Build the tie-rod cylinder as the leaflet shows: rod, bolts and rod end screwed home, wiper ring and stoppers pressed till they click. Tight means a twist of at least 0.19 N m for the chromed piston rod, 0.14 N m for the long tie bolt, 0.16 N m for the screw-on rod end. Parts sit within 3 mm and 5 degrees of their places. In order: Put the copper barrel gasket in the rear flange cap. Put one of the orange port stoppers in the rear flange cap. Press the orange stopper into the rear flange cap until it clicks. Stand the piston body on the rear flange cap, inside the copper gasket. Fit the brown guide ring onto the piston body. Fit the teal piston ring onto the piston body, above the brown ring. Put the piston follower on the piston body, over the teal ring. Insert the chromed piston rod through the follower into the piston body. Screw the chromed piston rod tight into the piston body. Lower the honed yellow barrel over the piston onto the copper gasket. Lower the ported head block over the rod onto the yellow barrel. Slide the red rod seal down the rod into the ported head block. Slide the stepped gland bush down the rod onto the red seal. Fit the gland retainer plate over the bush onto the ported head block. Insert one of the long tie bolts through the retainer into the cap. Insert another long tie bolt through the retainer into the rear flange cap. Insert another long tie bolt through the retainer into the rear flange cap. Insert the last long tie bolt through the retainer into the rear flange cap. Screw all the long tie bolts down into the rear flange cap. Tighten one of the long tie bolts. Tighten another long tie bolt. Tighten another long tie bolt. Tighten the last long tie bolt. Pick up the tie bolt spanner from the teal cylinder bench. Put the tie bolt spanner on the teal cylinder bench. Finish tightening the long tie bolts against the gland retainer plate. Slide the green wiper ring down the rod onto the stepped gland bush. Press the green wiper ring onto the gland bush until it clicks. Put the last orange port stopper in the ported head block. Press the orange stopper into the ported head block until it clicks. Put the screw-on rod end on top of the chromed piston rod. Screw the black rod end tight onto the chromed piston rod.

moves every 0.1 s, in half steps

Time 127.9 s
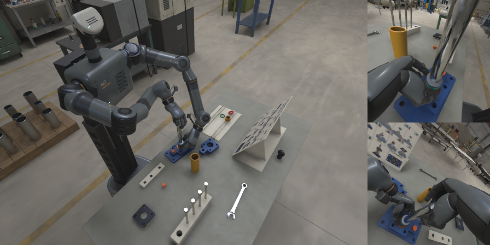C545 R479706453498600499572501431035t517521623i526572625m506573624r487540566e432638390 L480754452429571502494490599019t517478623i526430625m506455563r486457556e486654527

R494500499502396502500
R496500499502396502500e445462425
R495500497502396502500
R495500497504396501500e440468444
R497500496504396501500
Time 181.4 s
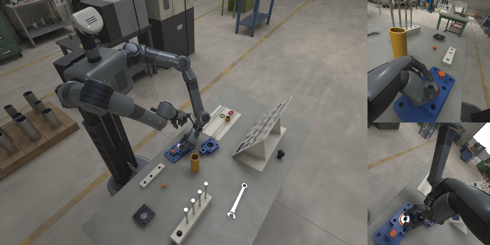C545 R478708452498600499561501580013t517533624i525562624m506562624r487540566e420601384 L479753452429570503494490599009t518472622i525437624m506455563r486457556e486654526

Rt500505500i500496500m500496500
Rt499505500i500496500m500496500
Rt499505500i500496500m500496500
Rt500505500i500496500m500495500
Ri500496500m500495500
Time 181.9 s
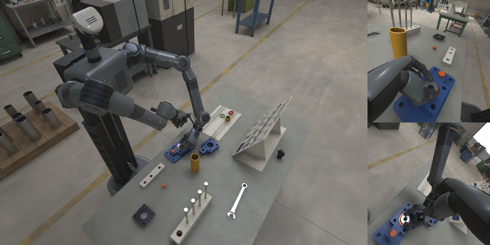C545 R478708452498600499561501580000t517540624i524557625m506556624r487540566e420601384 L479753452429570503494490599009t518472622i525437624m506455563r486457556e486654526

Ri500495500m500495500
Rt500504499i500499500m500499500
Rt502515494i499493497m500494497r500500498
Rt503526488i499488495m500489494r500500497
Rt505534482i499482492m500484491r500500497
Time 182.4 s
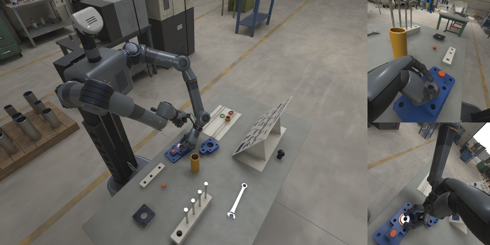C545 R478708452498600499561501580000t517545623i524554624m506551624r487540565e420601384 L479753452429570503494490599009t518472622i525437624m506455563r486457556e486654526

R502500500500502500500m500486491r500500497
R502500500500516500500r500500497
R500500502498532500500t505528484i499483492m500488492r500500497
R500500502498540500500m500488493r500500497
R500500502500540498500r500500497
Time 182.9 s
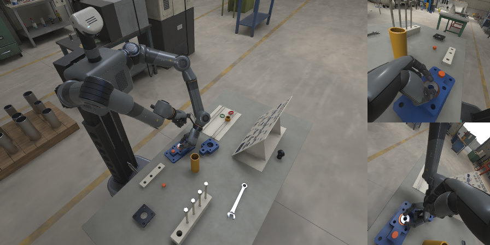C545 R478707452498600499575502566000t516547622i524554625m506550623r487540560e420598386 L479753452429570503494490599009t518472622i525437624m506455563r486457556e486654526

R500502500500540498500t506529483i499482491m500487492r500501497e506484519
R502500500498540498500i499483492
R502500502498538500500i499482492r500501499
R502500502500538500500r500501499
R502500502500540498500r500501499
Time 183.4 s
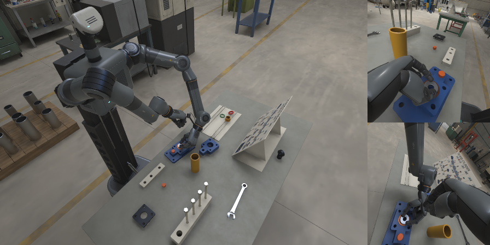C545 R478708452498600500594502534000t516548622i524554625m506550623r487542557e422594392 L479753452429570502494490599009t518472622i525437624m506455563r486457556e486654526

R502500502498540498500r500501499
R502500500498540500500t505528484i499482492
R500500502498538500500
R502500502498538498500e512490539
R502502500498540500500m500488492
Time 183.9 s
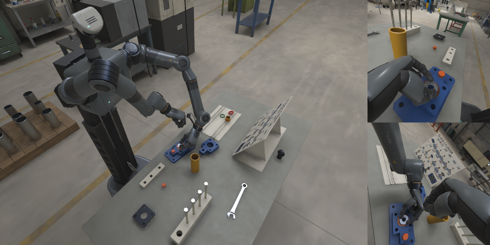C545 R479708452498600499600502496000t516548622i524554625m506550623r486543556e425592401 L479753452429570503494490599009t518472622i525437624m506455563r486457556e486654526

R502500502498540500500
R502500502498540498500
R502500502500540498500t506529483i499482491m500487492e513500534
R502500500500538500500
R502500500498538500500
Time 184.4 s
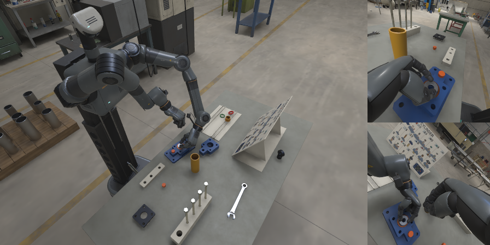C545 R479708453498600500591502460000t516548622i524554625m506550623r486543556e428592409 L479753452429570503494490599009t518472622i525437624m506455563r486457556e486654526

R504500499498540500500
R502500500498540498500e510504531
R502500502498540498500
R502500502498538500500
R504502499500538500500
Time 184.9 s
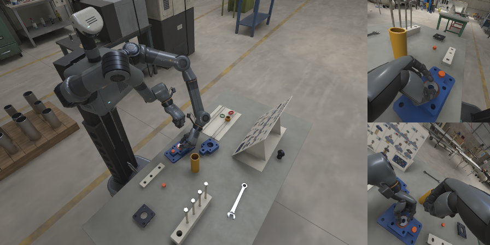C545 R479708453498600499572501431000t516548622i524554624m506550623r486543556e431594416 L479753452429570503494490599009t518472622i525437624m506455563r486457556e486654526

R504500499500540500500
R502500500498540500500
R502500500498540500500e510514522
R502502500498538500500
R502502500498538498500
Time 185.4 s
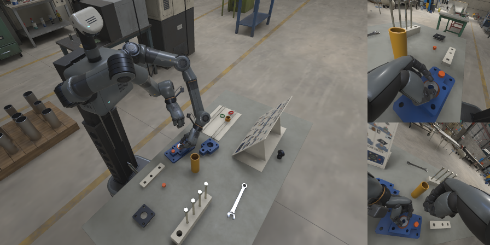C545 R480708453498600499539500408000t516548622i524554624m506550623r486543556e434598421 L479753452429570503494490599009t518472622i525437624m506455563r486457556e486654526

R502500500500536498500
R502500500500522500500
hold
hold
R500500498500500500500t505528484
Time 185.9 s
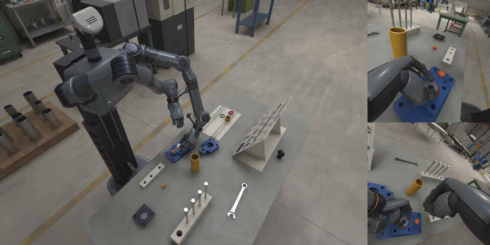C545 R480708453498600499522500402000t516548622i524554624m506550623r486543556e435601422 L479753452429570503494490599009t518472622i525437624m506455563r486457556e486654526

Rt504516491i499490495m500495496r500499502
R502500500t501492500i501507500m500511501r500499505
Rt501477502i501515500m500521501r500498509
Rt500474502i501513500m500519502r500499508
Ri501512500m500513501
